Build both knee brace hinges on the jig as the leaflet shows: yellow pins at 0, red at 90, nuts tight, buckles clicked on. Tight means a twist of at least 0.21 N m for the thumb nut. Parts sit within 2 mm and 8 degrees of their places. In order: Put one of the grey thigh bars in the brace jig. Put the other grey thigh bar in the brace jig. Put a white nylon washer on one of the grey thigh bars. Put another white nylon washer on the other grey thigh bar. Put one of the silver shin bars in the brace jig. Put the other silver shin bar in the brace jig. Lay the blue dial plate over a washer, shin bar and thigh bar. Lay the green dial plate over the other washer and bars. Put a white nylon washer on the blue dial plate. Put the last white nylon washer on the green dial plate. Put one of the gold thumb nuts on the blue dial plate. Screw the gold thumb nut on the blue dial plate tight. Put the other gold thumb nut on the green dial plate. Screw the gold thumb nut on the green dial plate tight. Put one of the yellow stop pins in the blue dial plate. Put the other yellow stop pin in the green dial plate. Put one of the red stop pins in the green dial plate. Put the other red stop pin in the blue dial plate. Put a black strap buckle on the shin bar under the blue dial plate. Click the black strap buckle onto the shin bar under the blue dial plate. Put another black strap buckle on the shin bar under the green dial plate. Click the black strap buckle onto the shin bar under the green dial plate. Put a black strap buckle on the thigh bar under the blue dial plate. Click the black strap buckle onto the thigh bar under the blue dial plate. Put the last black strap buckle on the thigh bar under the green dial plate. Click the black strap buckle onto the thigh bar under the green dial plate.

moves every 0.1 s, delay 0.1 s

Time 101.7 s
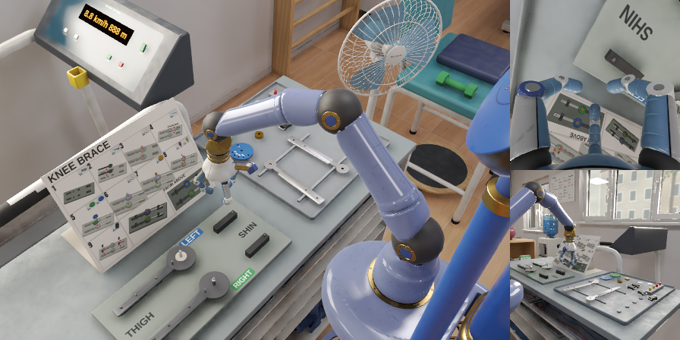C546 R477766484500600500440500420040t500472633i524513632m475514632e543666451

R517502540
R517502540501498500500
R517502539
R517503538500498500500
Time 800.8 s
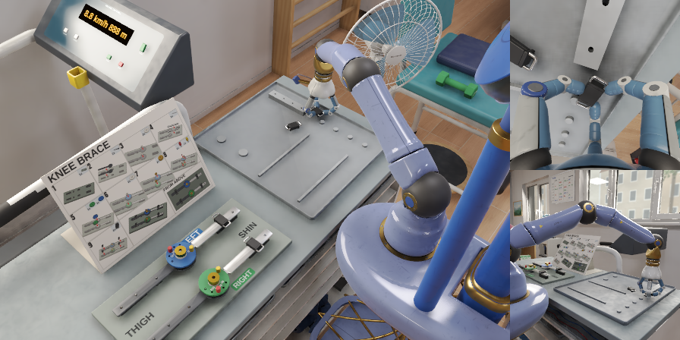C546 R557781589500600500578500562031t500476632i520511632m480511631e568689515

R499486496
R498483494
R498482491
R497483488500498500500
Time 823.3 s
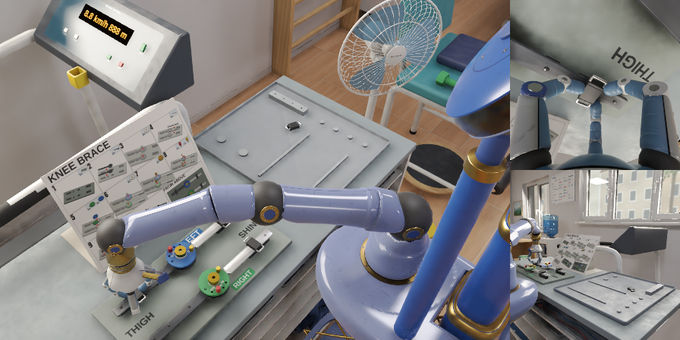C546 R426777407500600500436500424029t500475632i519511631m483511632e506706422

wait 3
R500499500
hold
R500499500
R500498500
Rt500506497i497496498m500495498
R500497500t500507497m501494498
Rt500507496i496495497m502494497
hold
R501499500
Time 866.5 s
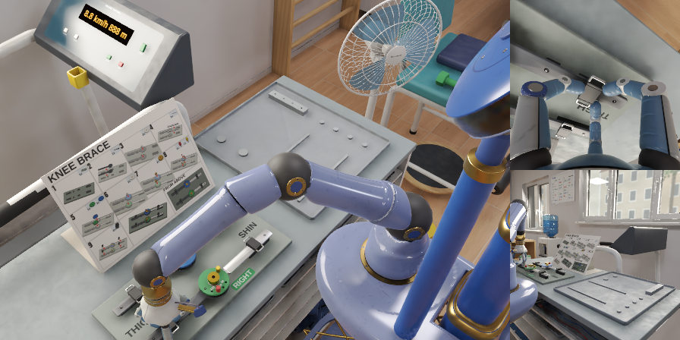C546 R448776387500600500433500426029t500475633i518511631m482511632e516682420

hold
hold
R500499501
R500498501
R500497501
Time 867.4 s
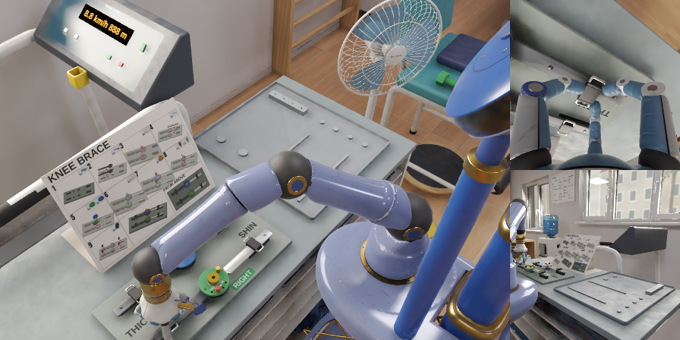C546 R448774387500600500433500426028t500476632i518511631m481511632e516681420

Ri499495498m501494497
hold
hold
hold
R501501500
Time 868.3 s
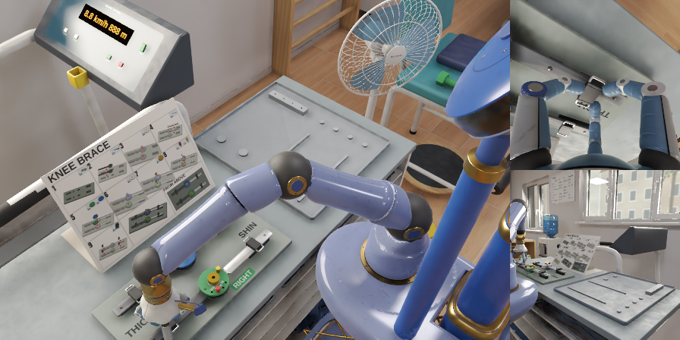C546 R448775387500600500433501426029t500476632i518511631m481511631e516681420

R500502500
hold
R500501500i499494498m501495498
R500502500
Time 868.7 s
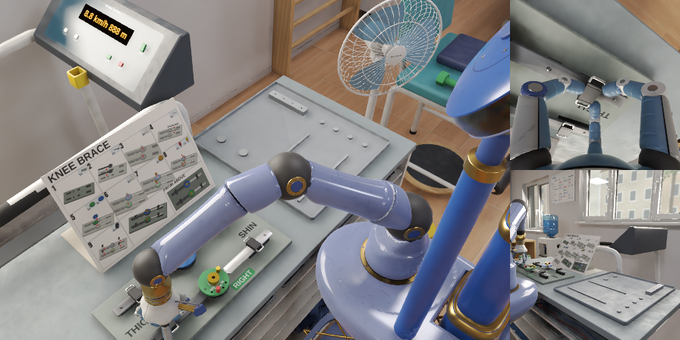C546 R448775387500600500433500426029t500475632i518511631m481511631e516682420

hold
R500500500
hold
hold
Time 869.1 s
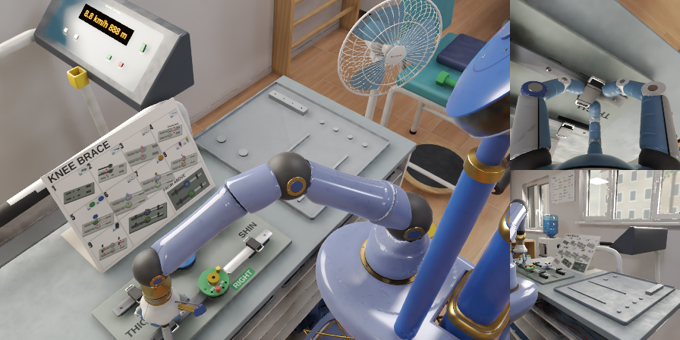C546 R448775387500600500433500426029t500475632i518510630m481511631e516682420

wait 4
R501501499
hold
hold
hold
Ri500495499
hold
R500502499
hold
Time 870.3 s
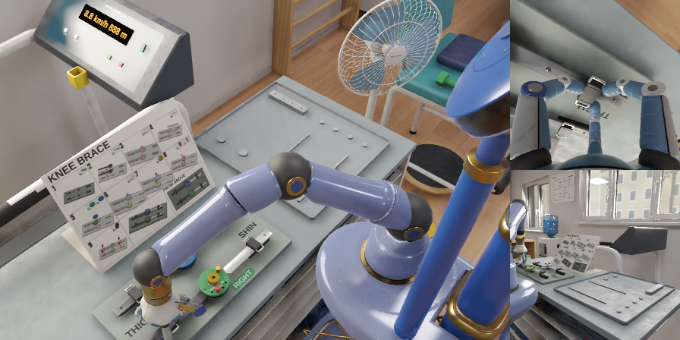C546 R448775387500600500433500426029t500475632i518510630m481511631e516682420

R500503499
hold
R500500500
hold
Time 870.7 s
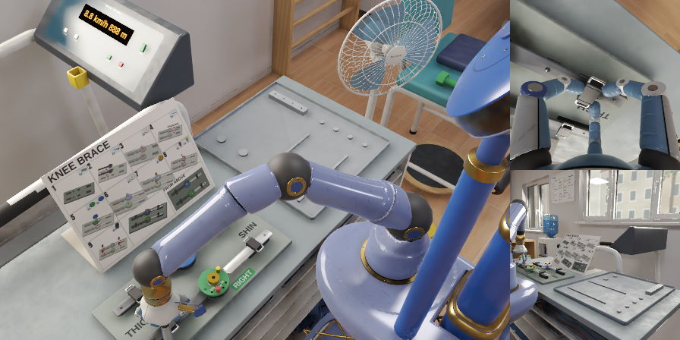C546 R448776387500600500433500426029t500475632i517510630m481511631e516682420

hold
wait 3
R500500499
R500499499
hold
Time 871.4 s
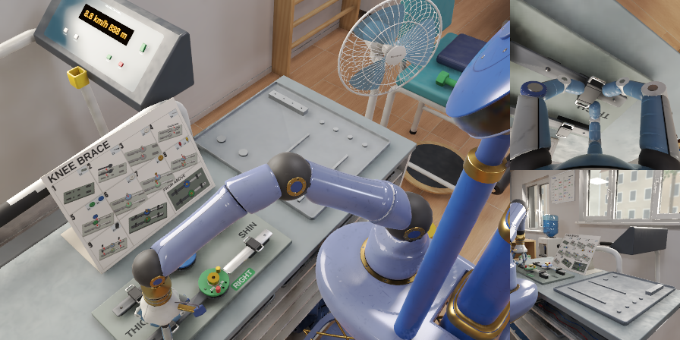C546 R448775387500600500433500426029t500475632i518510630m481511631e516682420

hold
hold
R501500499
hold
hold
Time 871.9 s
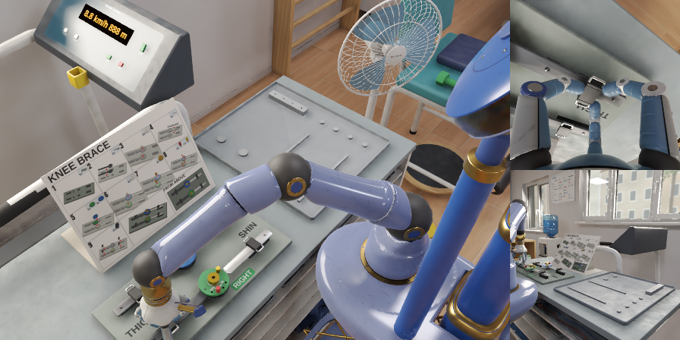C546 R448775386500600500433500426029t500475632i518510631m481511631e516682419

R500500500
hold
R500501500
hold
R500501500
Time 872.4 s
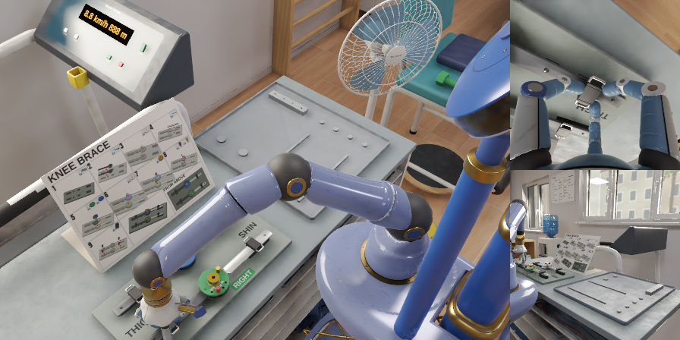C546 R448776386500600500433500426029t500475632i518510631m481511631e516682419

R500502500
hold
R500500500
hold
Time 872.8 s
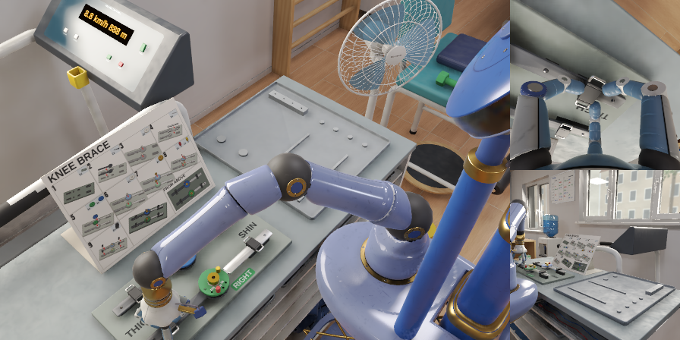C546 R448776386500600500433500426029t500475632i518510631m481511631e516682419

hold
hold
Rt500508495m500495499
hold
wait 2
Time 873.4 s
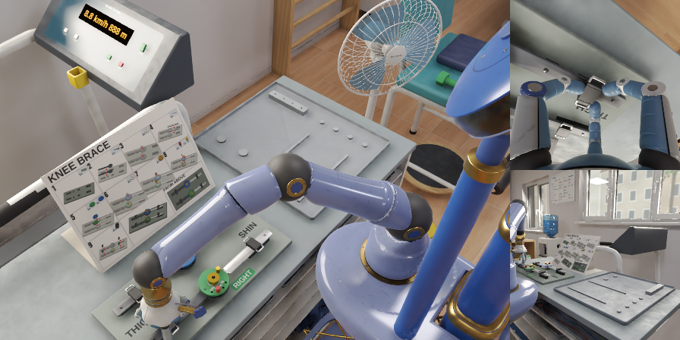C546 R448776386500600500433500426029t500475632i518510631m481511631e516682419

hold
hold
R500501501
hold
hold
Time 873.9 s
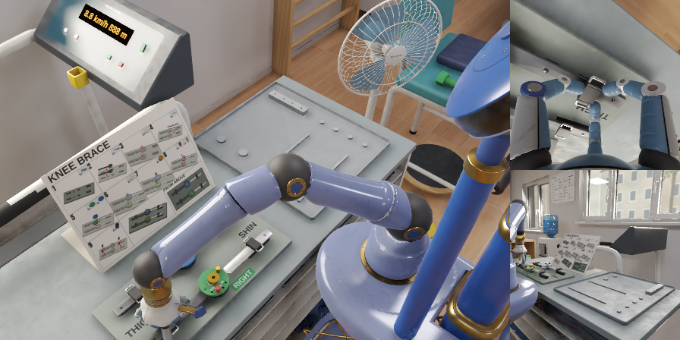C546 R448776386500600500433501426029t500475632i518510631m481511631e516682419

R500500500
hold
R500501501
hold
R500501501
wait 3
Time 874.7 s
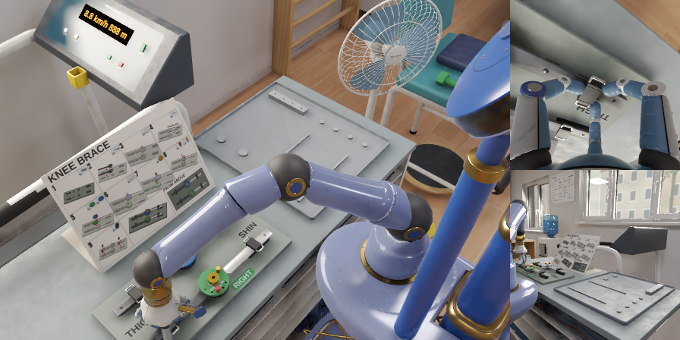C546 R448776387500600500433500426029t500475632i518510631m481511631e516682419

R500501500
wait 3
R500502501
R500503501
hold
hold
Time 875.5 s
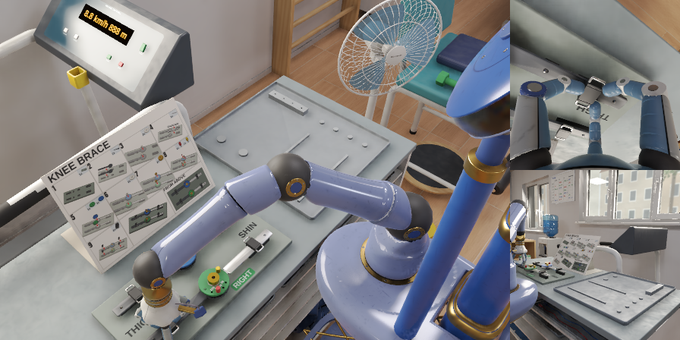C546 R448777387500600500433500426029t500475632i518510630m481511631e516682419

hold
hold
R500503501
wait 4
R500503501
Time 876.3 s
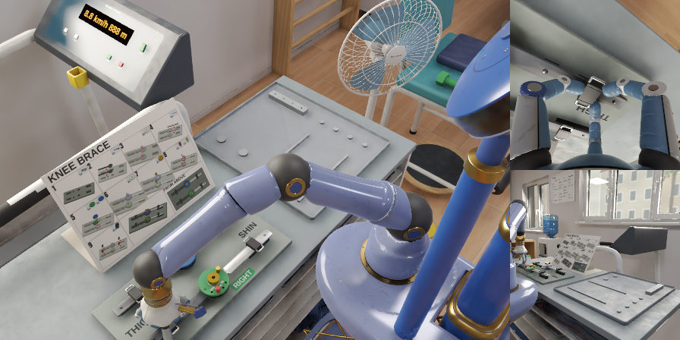C546 R448777387500600500433500426029t500475632i518510630m481511631e516682420

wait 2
R500502501
R500501501
R500500501
R500499501
hold
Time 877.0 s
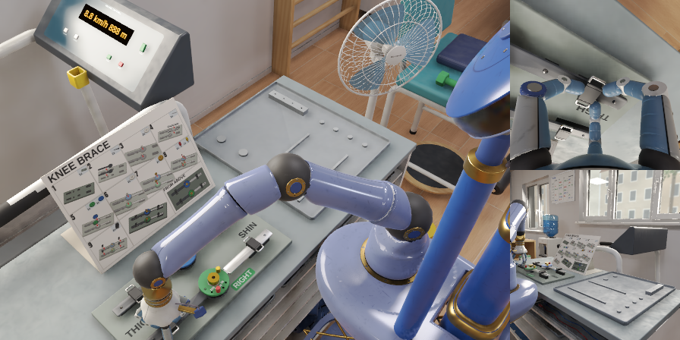C546 R448777387500600500433500426029t500475632i518510630m481511631e516682420

hold
R501499501
R501498501
R500498500
R500498500
hold
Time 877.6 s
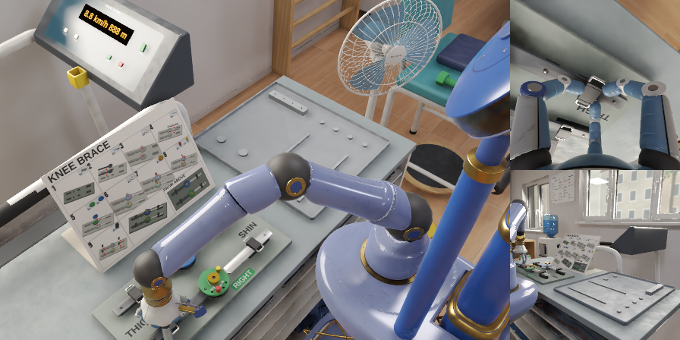C546 R448776387500600500433500426029t500475632i518510630m481511631e516682420

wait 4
R500498500
R500497500
hold
R499498500
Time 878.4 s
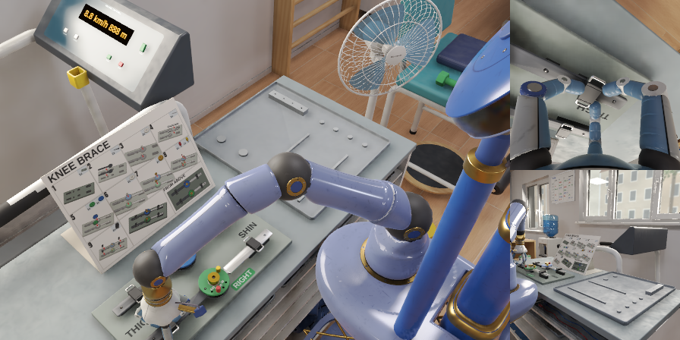C546 R448776387500600500433500426029t500475632i518510630m481511631e516682420

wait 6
R500500500
R500501500
R500501500
R501501501
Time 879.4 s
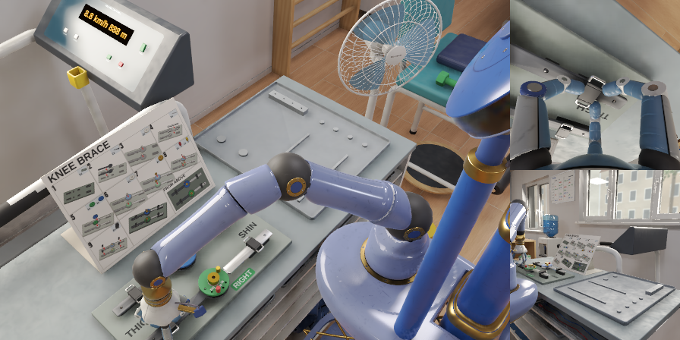C546 R448776386500600500433500426029t500475632i518510630m481511631e516682420

R501501501
hold
R500500500
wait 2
Rt500504498i500498500m500497499
Rt500499500i499500500m501500500
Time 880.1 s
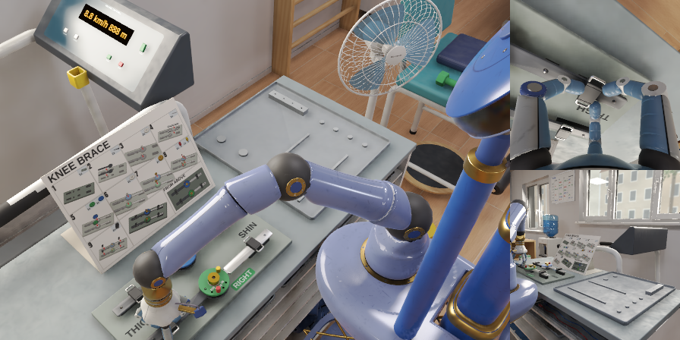C546 R448776387500600500433500426029t500475632i518510630m481511631e516682420

Ri501500500m499501500
Rt500499500i502501500m498501500
Rt500499499
hold
Ri502501500
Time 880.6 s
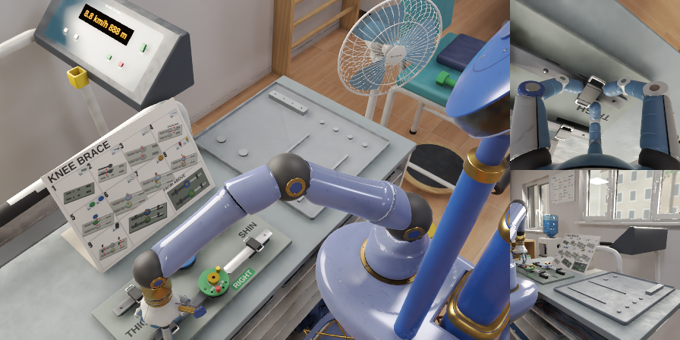C546 R448776387500600500433500426033t500473632i519511630m480512631e516682419

Ri501500500
Rt500498500i503501500m498501500
Ri502501500
Ri502501501m497501501
Rt500500501i502502502m498501501
Ri502502502m498501501
R500499501i502501501
R500496501i502501501m498501501
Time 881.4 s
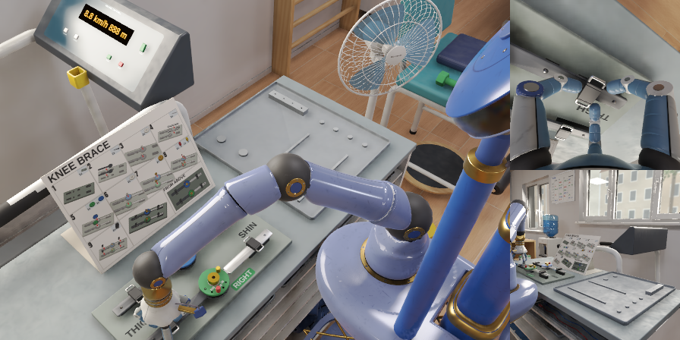C546 R448776387500600500433500426039t500471632i523514632m476513632e516682419

R500493500t500499500
R500492500
R500491500
R500491500
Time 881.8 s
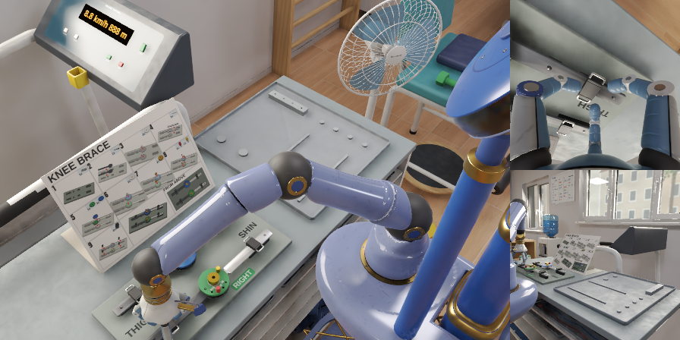C546 R448774387500600500433500426042t500470632i525514633m475514633e516681420

R500491500
R500494500
R500497500
hold
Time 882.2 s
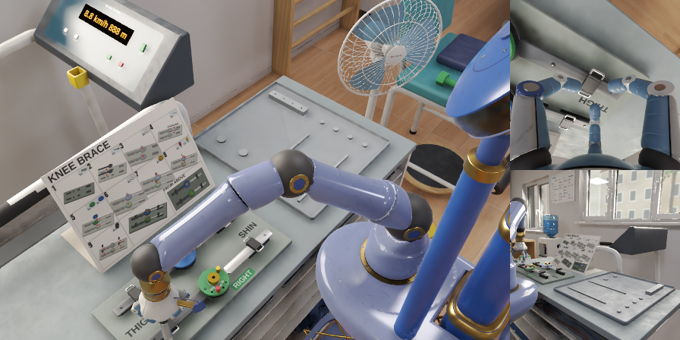C546 R448771387500600500433500426042t500470632i525514633m475514633e517680420

hold
R501496500t500499500i502501500m499501500
R502492501m498501500
R502487502t500495504i507504505m494504505
R503483504t500496504i503502502m497502502
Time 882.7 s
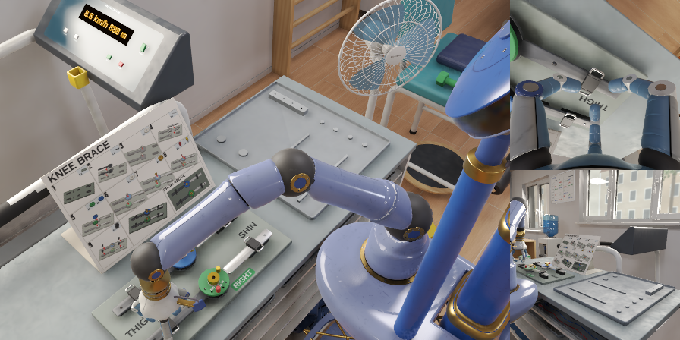C546 R449769387500600500433500426044t500470632i526515633m474515633e518679420

R504481507500499501500t500494506i506504507m493504507
R507482511t500496505i502501502m498501502
R511484517t500495506i506503507m494504507
R514487522t500498502i500500501m499500500
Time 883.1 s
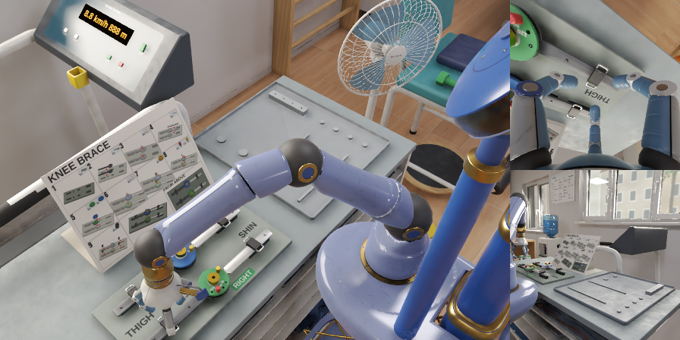C546 R450761390499600500434500425058t500463639i532519639m468519639e521673422

R517489526t500496504i504503506m495503506
R519490528t500499500i500500501m500500501
R519489530t500496504i505503505m495503505
R518489530500500499500t500498501i501500501m500500501
